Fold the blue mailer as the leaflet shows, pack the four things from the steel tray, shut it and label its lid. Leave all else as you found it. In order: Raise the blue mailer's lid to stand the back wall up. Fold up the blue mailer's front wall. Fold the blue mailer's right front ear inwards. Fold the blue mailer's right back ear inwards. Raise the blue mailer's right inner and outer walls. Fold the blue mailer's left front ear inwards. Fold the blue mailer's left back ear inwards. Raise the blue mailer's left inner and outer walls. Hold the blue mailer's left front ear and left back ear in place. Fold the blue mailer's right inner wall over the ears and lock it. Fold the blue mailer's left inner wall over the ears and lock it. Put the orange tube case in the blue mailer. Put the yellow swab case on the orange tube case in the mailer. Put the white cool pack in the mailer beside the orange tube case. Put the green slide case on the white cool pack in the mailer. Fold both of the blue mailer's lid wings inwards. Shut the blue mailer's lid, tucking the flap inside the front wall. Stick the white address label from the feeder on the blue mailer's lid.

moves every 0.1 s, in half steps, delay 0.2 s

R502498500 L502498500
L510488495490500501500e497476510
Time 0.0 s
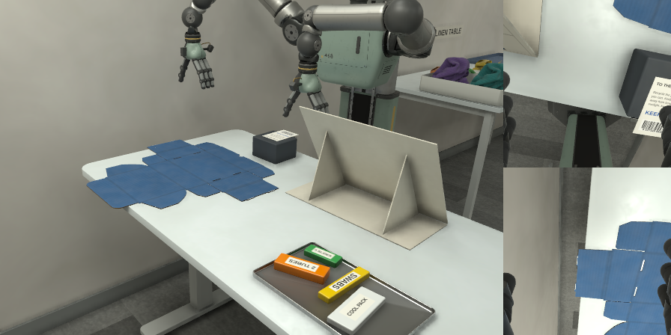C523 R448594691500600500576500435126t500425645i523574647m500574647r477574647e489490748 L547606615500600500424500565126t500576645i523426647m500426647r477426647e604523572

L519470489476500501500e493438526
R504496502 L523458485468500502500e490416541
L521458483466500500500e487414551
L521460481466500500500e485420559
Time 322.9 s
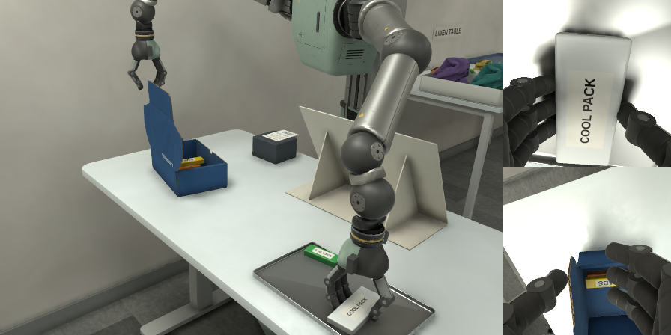C523 R417585634501600500589500546034t500473645i523525646m500525647r477525647e462493691 L557646432500600500574500433051t500535645i523466646m500466646r477466646e583535492

L502494504
L502488504
L500484502
L502484502
L502486502
L500486504
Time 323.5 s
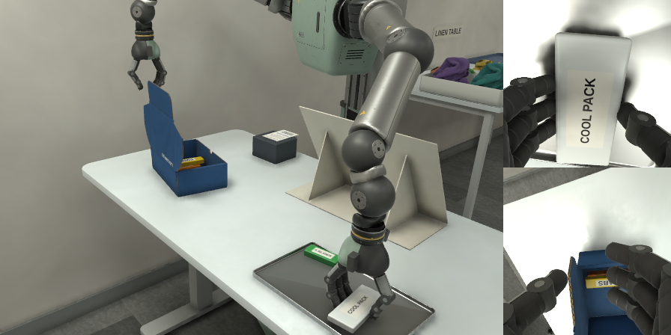C523 R417585634501600500589499546034t500473645i523525646m500525647r477525647e462493691 L557645432500600500574500433051t500535645i523466646m500467647r477466646e584534492

L500488504
hold
hold
hold
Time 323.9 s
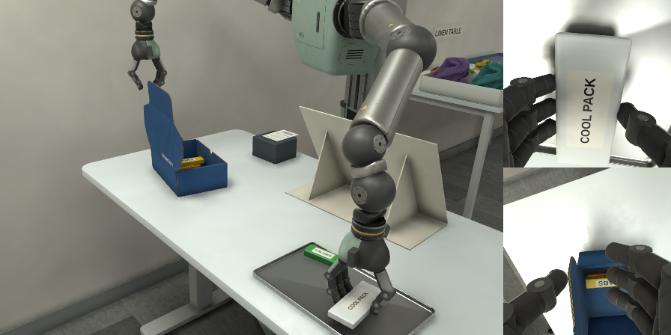C523 R417585634501600500589500546034t500473645i523525646m500525647r477525647e462493691 L557643432500600500574500433051t500535645i523466646m500467647r477466646e585533492

L497478514
L491458525
L489450527
L488454529
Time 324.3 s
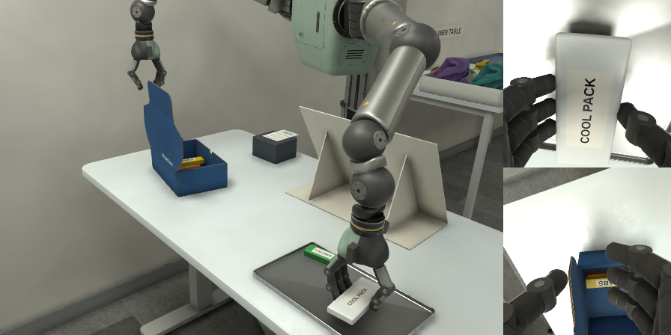C523 R416585634501600500589499546034t500473645i523525646m500525647r477525647e462493691 L556640433500600500574500433051t500535645i523466646m500467647r477466646e587532492

L476464541500502500500
L465476558500506500500
L460482568500506500500
L456482573502506500500
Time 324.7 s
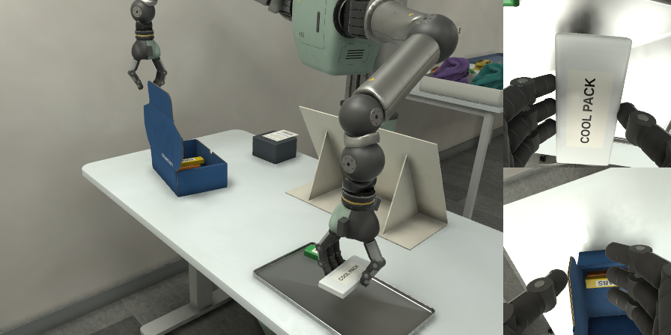C523 R417585634501600500589500546034t500473645i523525646m500525647r477525647e462493691 L552632441500600499574500432051t500535645i523466646m500467647r477466646e595527493

L456482575502508500500
L456484575500508500500
L454484577500506500500
L452484577500506500500
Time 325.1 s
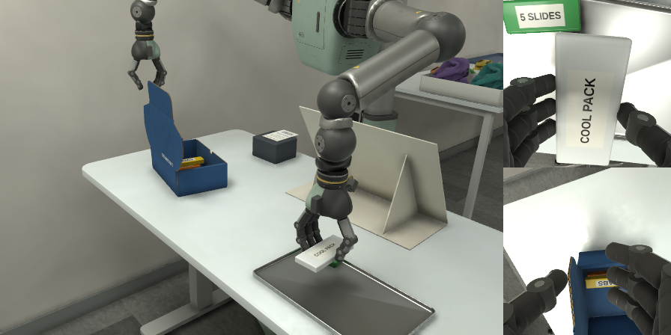C523 R417585634501600500589499546034t500473645i523525646m500525647r477525647e462493691 L542628457500600499570500428051t500535645i523466646m500467647r477466646e599526493

L452484573502506500500
L452486573502508500500
L456486571500508500500e470492496
L458486574500508500500
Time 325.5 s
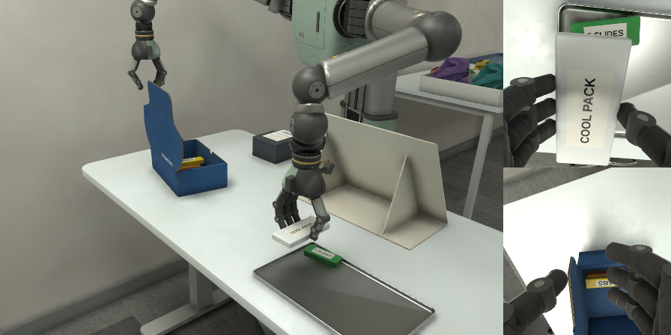C523 R417585634501600500589499546034t500473645i523525646m500525647r477525647e462493690 L531625473500600500566500425051t500535645i523466646m500467647r477466646e597526493

L456486577502506502500
L456490579502506500500
L452492579500506500500e446494497
L450492579500506500500
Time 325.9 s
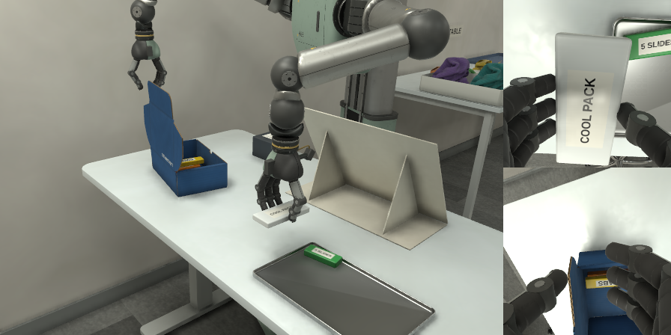C523 R417585634501600500589500546034t500473645i523525646m500525647r477525647e462492690 L521623489500600500562500422051t500535645i523466646m500467647r477467646e590525492

L451492581500506500500
L453494583500506500500
Re500502496 L455494583502508502500e428494508
L453492583502508502500
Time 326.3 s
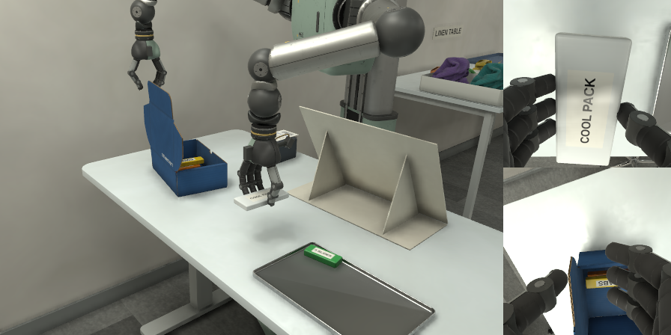C523 R417585634501600500589499546034t500473645i523525646m500525647r477525647e462493690 L510622506500600500558499419051t500535645i523466646m500467647r477467646e578524492

L452494577500506500500
L454498571500506500500
L472500544
L493498514
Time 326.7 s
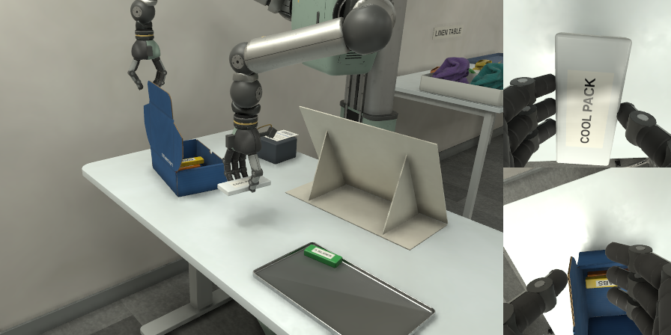C523 R417585634501600500589500546034t500473645i523525646m500525647r477525647e462492690 L499622523500600500554500416051t500535645i523466646m500467646r477467646e562523494

L502496502
hold
hold
hold
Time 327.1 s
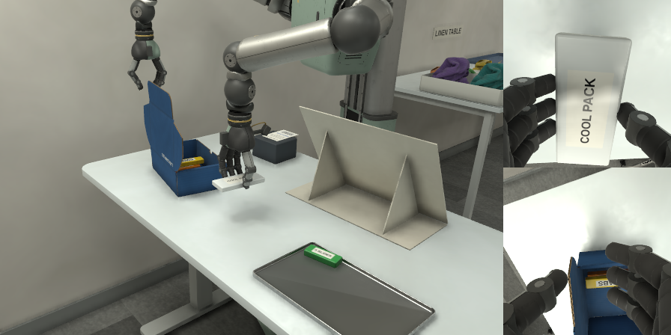C523 R417585634501600500589500546034t500473645i523525646m500525647r477525647e462492691 L496622527500600500553500415051t500535645i523466646m500467647r477467646e557524496

L500500502
hold
hold
hold
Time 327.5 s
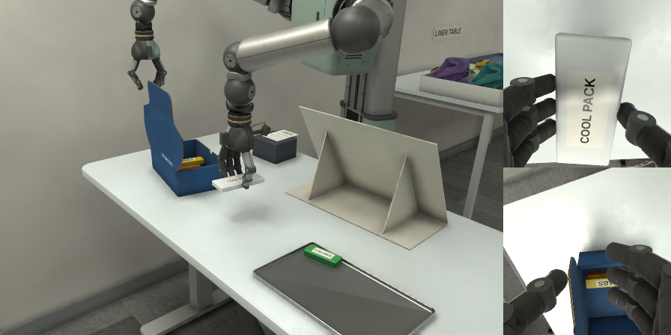C523 R416585634501600500589499546034t500473645i523525646m500525647r477525647e462492690 L496622527500600500553500415051t500535645i523466646m500467647r477467646e557524496

L478498533500502500500
L456498567500506500500
L447496583498508500500e410486539
L451494581498506500500e414474543
L453492581500506500500
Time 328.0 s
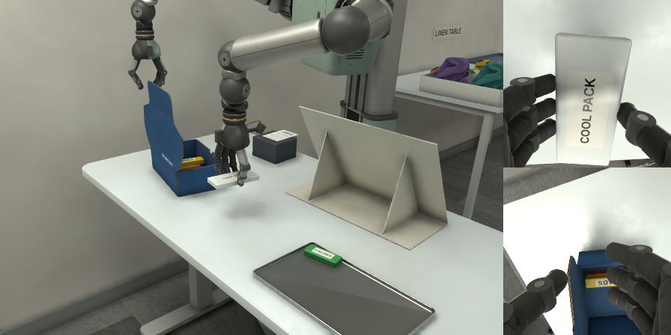C523 R417585634501600500589500546034t500473645i523525646m500525647r477525647e462492690 L491622534500600500551500414051t500535645i523466646m500467647r477467646e550524499

L458494576
L458494571500502502500
Re500506492 L460498566e441500549
L460500566
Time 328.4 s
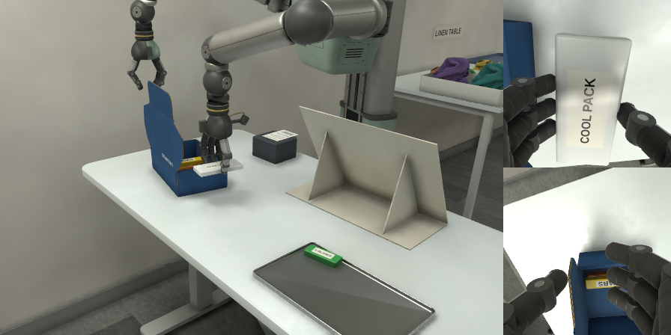C523 R416585634501600500589499546034t500473645i523525646m500525647r477525647e462492691 L481621549500600500548500412051t500535645i523466646m500467647r477467646e532521508

L458500569e440486564
L460500564
L459500560
L467504554
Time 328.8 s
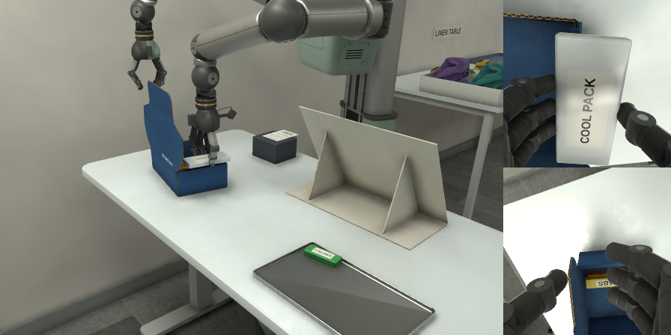C523 R416585634501600500589500546034t500473645i523525646m500525647r477525647e462492691 L470622565500600500547500412051t500535645i523466646m500467647r477467646e520520520

L471506548e467506548
L474512540
L476520535
L485530525
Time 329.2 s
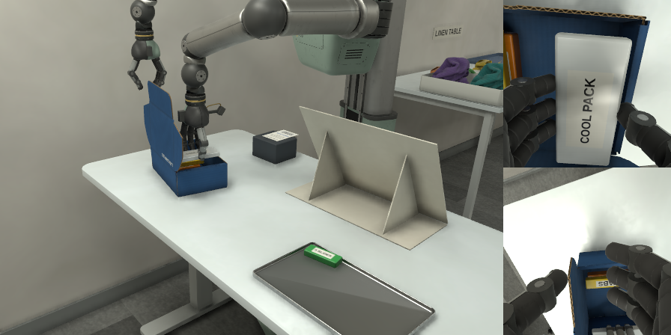C523 R416585634501600500589500546034t500473645i523525646m500525647r477525647e462493691 L462623578500600500547500412051t500535645i523466646m500467647r477467646e511521531

L495538516
L502542508
L504544504
L502542502
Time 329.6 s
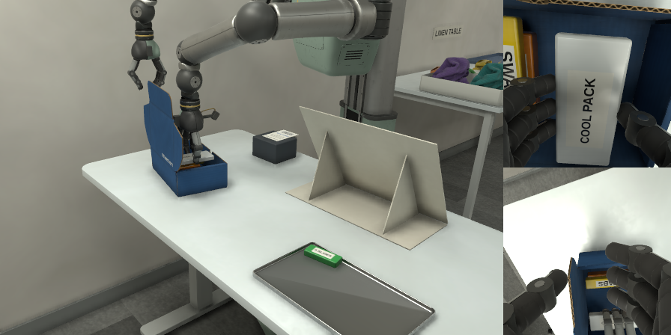C523 R416585634501600500589500546034t500473645i523525646m500525647r477525647e462493691 L458630584500600500547500412051t500535645i523466646m500467647r477467646e507526538

L500542502
L500542502
L502538502
L502522502
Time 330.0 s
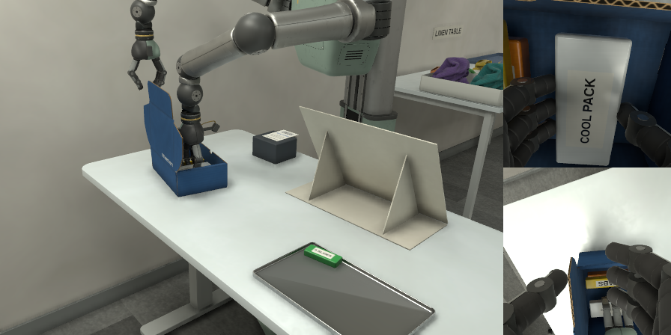C523 R416585634501600500589500546034t500473645i523525646m500525647r477525647e462493691 L458640584500600500547500412051t500535645i523466646m500467646r477467646e506532541

hold
hold
hold
hold
L504498498
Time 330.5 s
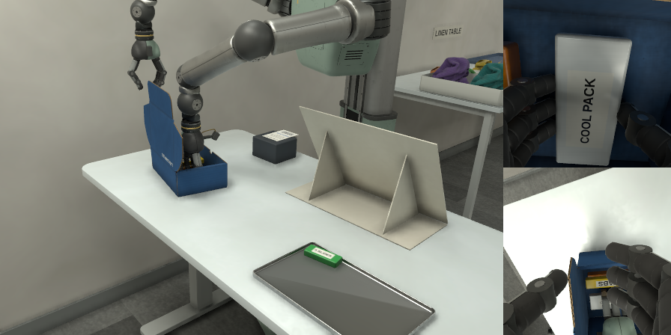C523 R416585634501600500589500546034t500473645i523525646m500525647r477525647e462493691 L458645585500600500547500412051t500535645i523466646m500467647r477467646e505536542

hold
L504496498
hold
hold
L502498500
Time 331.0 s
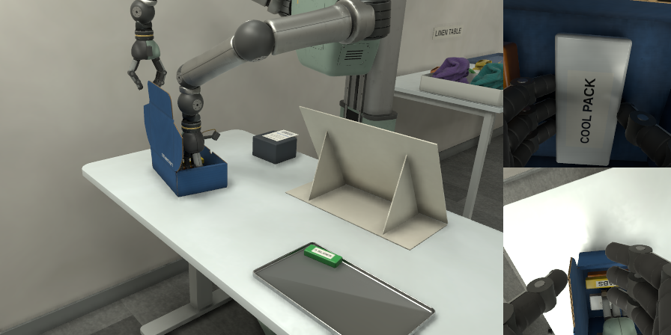C523 R416585634501600500589500546034t500473645i523525646m500525647r477525647e462493691 L458645585500600500547500412051t500535645i523466646m500467647r477467646e506536542

hold
L502500500
L502502498
L502504498
L502504498
hold
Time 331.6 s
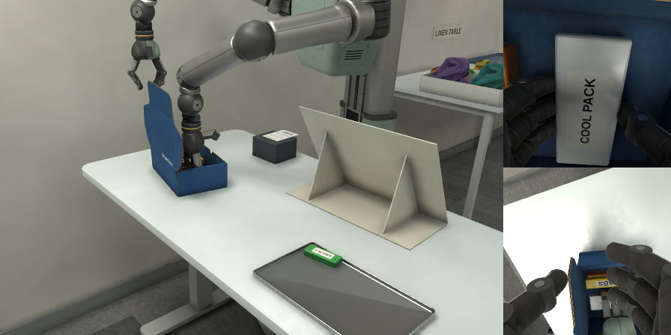C523 R416585634501600500589500546034t500473645i523525646m500525647r477525647e462493691 L458646584500600500547500412051t500535645i523466646m500467647r477467646e506536542

L504500500
L504502500502500498500
hold
L502498500500500500500
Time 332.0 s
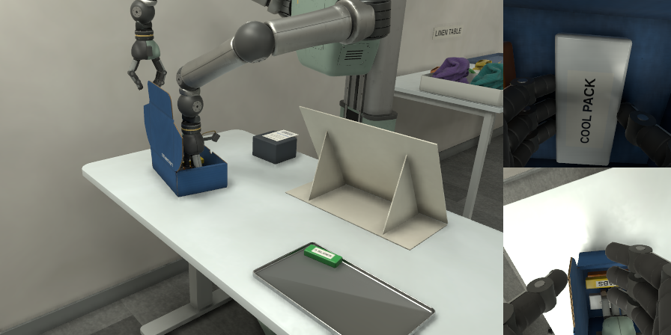C523 R416585634501600500589500546034t500473645i523525646m500525647r477525647e462493691 L458647584500600500547500412051t500535645i523466646m500467646r477467646e506537542

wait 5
Lt500489498i500506499m500507499r500506499
Lt500497500i500501500m500502500r500501500
Lt500501500i500499500m500499500r500499500
hold
Li500499500m500499500r500499500
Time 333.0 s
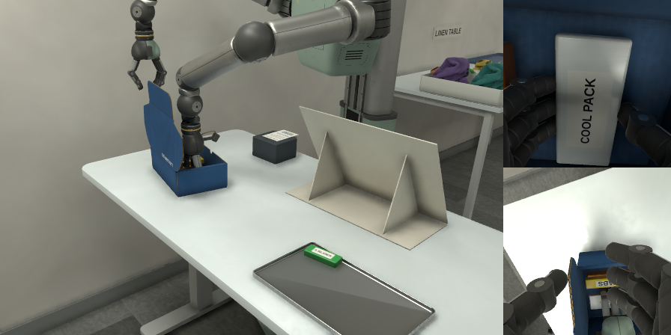C523 R416585634501600500589500546034t500473645i523525646m500525647r477525647e462493691 L458647584500600500547500412053t500536645i523466646m500466647r477466646e506537542

Lt500501500i500499500m500499500r500499500
Lt500503500i500496500m500496500r500496500
Lt500505500i500496500m500494500r500495500
Lm500495500r500496500
Lt500502500m500498500
hold
Li500499500
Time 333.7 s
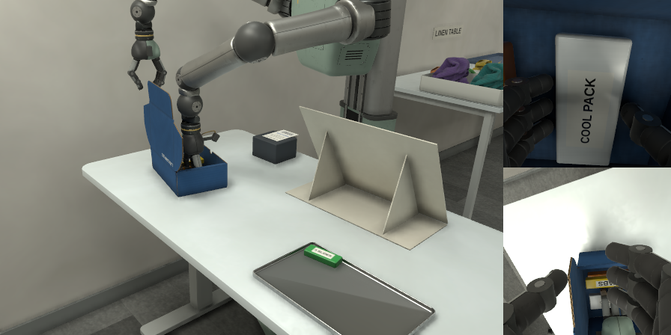C523 R416585634501600500589500546034t500473645i523525646m500525647r477525647e462493691 L458647584500600500547500412062t500540645i523462646m500461647r477461646e506537542

L504496500
L502486498
L502474498
L504462500
L504450502
L502438502
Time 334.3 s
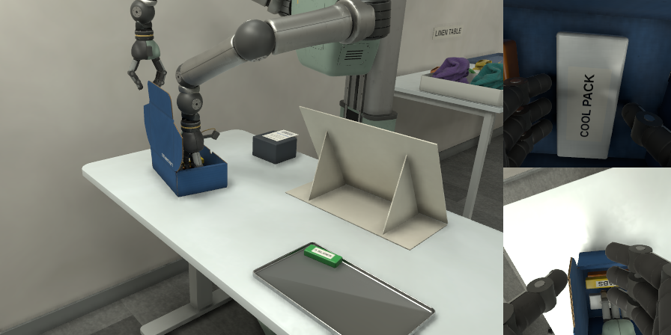C523 R416585634501600500589500546034t500473645i523525646m500525647r477525647e462493691 L458644584500600500547500412063t500541645i523461646m500460647r477461646e506535541

L504432498
L511436485
L517448481
L513472487
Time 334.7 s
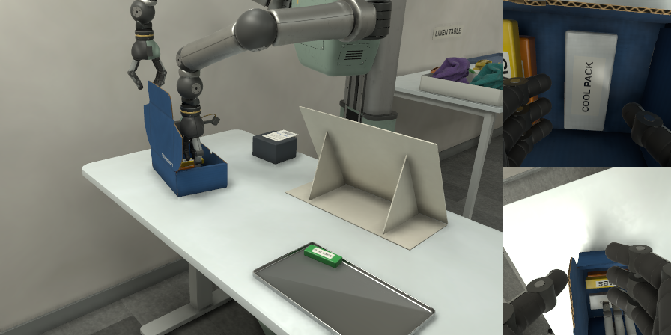C523 R416585634501600500589500546034t500473645i523525646m500525647r477525647e462493691 L458631584500600500547500412063t500541645i523461646m500460647r477461646e507528538

hold
hold
hold
hold
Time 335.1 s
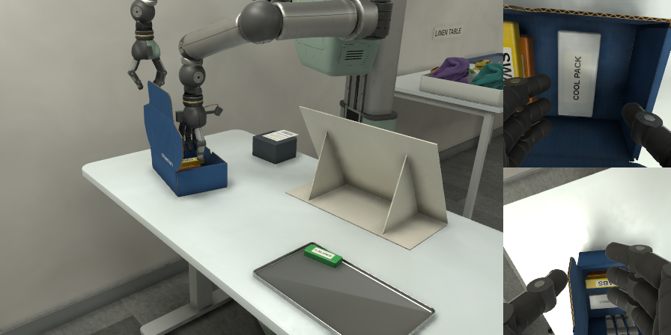C523 R417585634501600500589500546034t500473645i523525646m500525647r477525647e462493691 L460624581500600500547500412063t500541645i523461646m500460647r477461646e509524534

hold
hold
hold
Re498506492 L526488472500496500500t500498500i500502500m500502500r500502500e516486473
L549476443500492500500t500495500i500505500m500505500r500505500e537466446
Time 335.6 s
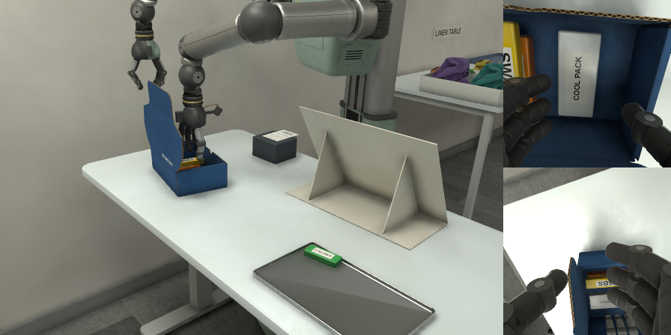C523 R417585634501600500589500546034t500473645i523525646m500525647r477525647e462493691 L460625581500600500547500412063t500541645i523461646m500460647r477461646e509524534

L558478425500486500500e548464435
L558488421500480500500t500495500i500505500m500505500r500505500
L557494419500478500500t500495500i500505500m500505500r500505500
L559494416500478500500t500498500i500501500m500501500r500501500e567494438
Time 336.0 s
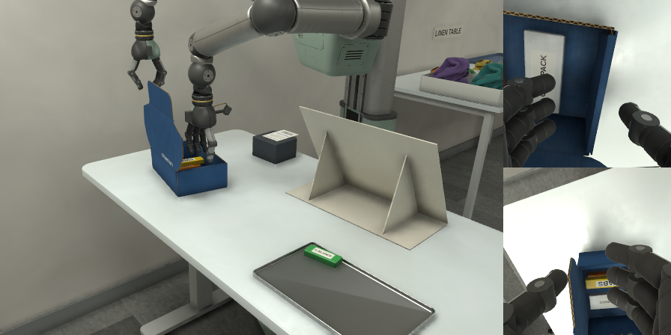C523 R417585634501600500589500546034t500473645i523525646m500525647r477525647e462493691 L470621569500600500554500416056t500538645i523465646m500464647r477465646e516518524

L556494425500476500500t500492499i500504500m500504500r500504500
L553498437500472498500t500498500i500502500m500502500r500502500
L547500445500470498500t500494499i500503500m500503500r500503500
L543502449500466500500t500501500i500501500m500501500r500501500
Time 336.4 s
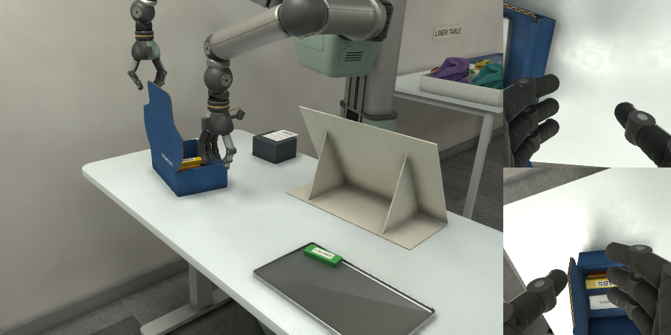C523 R417585634501600500589499546034t500473645i523525646m500525647r477525647e462494691 L482620552500600500569501427047t500533645i523468647m500468647r477468646e531517510

L541502454500464500500
L541502454498464500500
L541502454498464500500e547502477
L542504456500464500500
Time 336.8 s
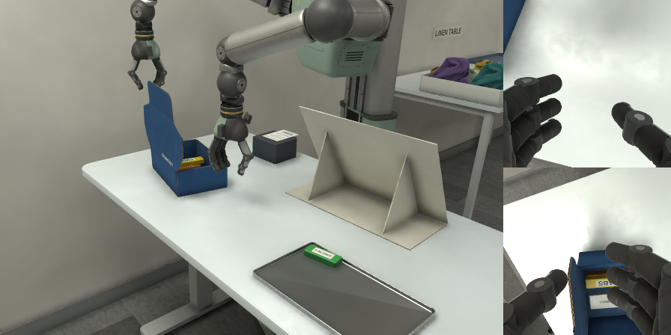C523 R417585634501600500589499546034t500473645i523525646m500525647r477525647e462493691 L492621541500600500585500448045t500532645i523469647m500469647r477469646e544519501

L541504454500464500500
L541502454500464498500
L537498454500464498500
L537498452500464500500
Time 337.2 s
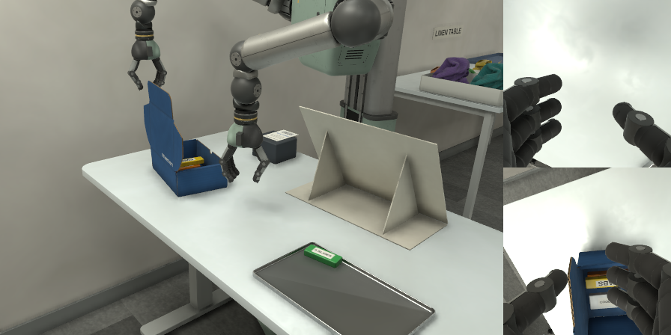C523 R417585634501600500589499546034t500473645i523525646m500525647r477525647e462493691 L501622530500600500596500473046t500532645i523469647m500469647r477469646e557520496

L539500452498464500500
L541502450498464500500
L541502450500466500500
L543500447500464500500
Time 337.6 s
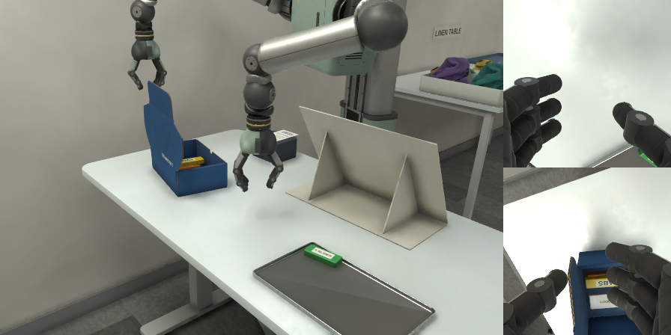C523 R417585634501600500589500546034t500473645i523525646m500525647r477525647e462493691 L509622519500600500600500500046t500532645i523469647m500469647r477469646e570522493

L543500449500464500500
L543502451498464500500
L541502454498464500500
L538500456500464500500
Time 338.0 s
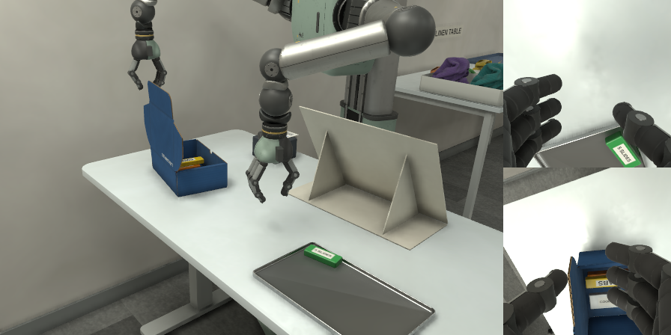C523 R417585634501600500589500546034t500473645i523525646m500525647r477525647e462493691 L518623507500600500596500528046t500532645i523469647m500469647r477469646e583523492

L537500454500466500500
L541502452498464500500
L543504453498464500500
L541502454500464500500
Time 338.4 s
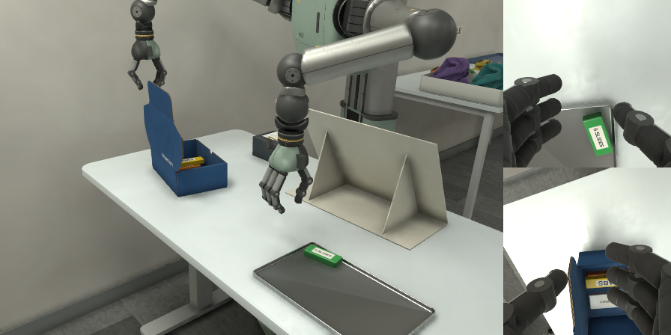C523 R417585634501600500589500546034t500473645i523525646m500525647r477525647e462493691 L527624497500600500585500553046t500532645i523469647m500469647r477469646e594525492

L541500452500464500500
L541504452500466500500
L536516460498478500500
L526528470498490500500
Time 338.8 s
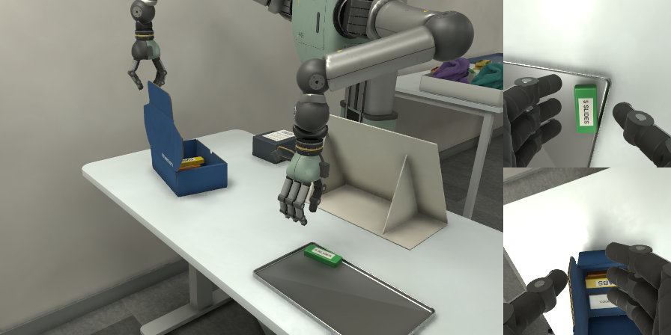C523 R417585634501600500589500546034t500473645i523525646m500525647r477525647e462493691 L536625485500600500567500574046t500532645i523469647m500469647r477469646e603526494

L525536477
L519536481500498500500
L513522489
hold
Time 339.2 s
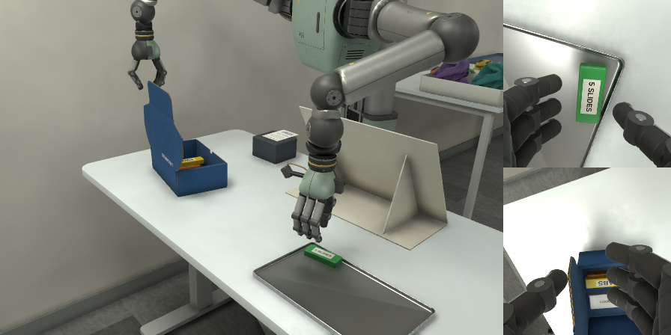C523 R417585634501600500589500546034t500473645i523525646m500525647r477525647e462493690 L542631478500600500561500579046t500532645i523469647m500469647r477469646e606527495

hold
hold
hold
hold
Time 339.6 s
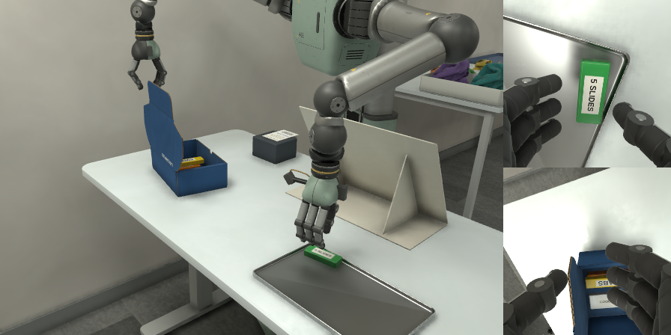C523 R417585634501600500589500546034t500473645i523525646m500525647r477525647e462493690 L544633477500600500560500580046t500532645i523469647m500469647r477469646e606527495

L498496504
hold
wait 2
L500512504
L500526504
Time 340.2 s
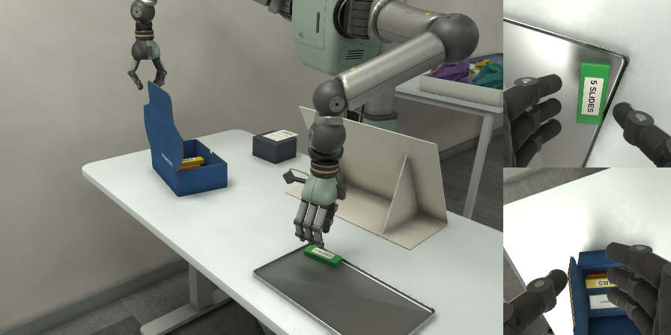C523 R417585634501600500589500546034t500473645i523525646m500525647r477525647e462493690 L543633478500600500561500580046t500532645i523469647m500469647r477469646e606527495

L502530504498500500500
L502528506
L502522506
L502518504
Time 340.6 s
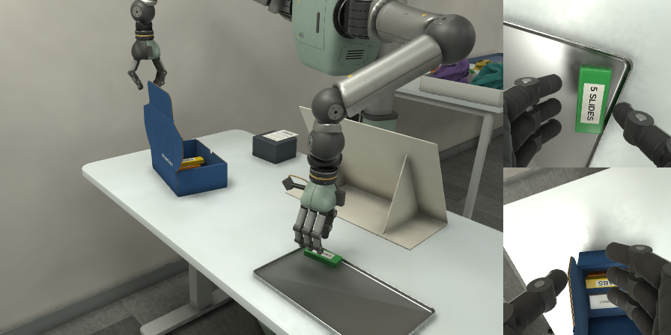C523 R417585634501600500589500546034t500473645i523525646m500525647r477525647e462493690 L543638478500600500561500580046t500532645i523469647m500469647r477469646e604528494

L502514502
L502510502
L500506502
hold
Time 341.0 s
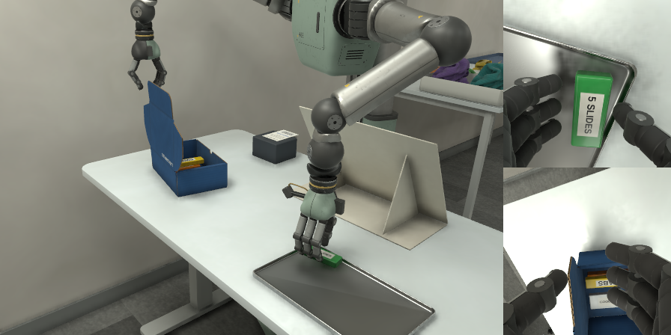C523 R417585634501600500589500546034t500473645i523525646m500525647r477525647e462493691 L543643478500600499561500580046t500532645i523469647m500469647r477469646e602528494

hold
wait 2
L502500502
L500502502
L500504502
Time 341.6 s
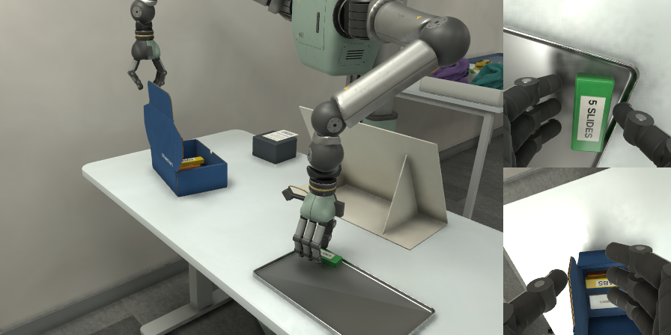C523 R417585634501600500589500546034t500473645i523525646m500525647r477525647e462493691 L543644478500600499561500580046t500532645i523469647m500469647r477469646e602529494

L502498502
hold
L500498502
hold
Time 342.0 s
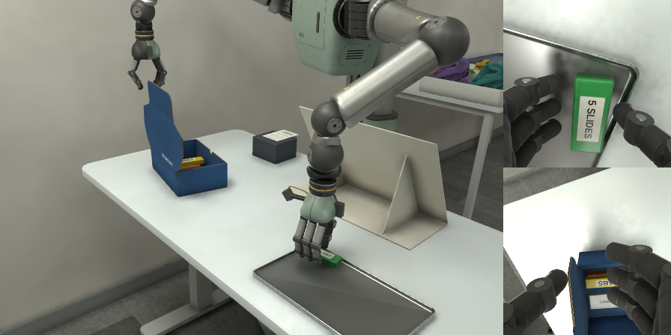C523 R417585634501600500589500546034t500473645i523525646m500525647r477525647e462493690 L543644478500600500561500580046t500533645i523469647m500469647r477469646e602529494

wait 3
L500498500t500500501
L498498498
L498500498
L498502498
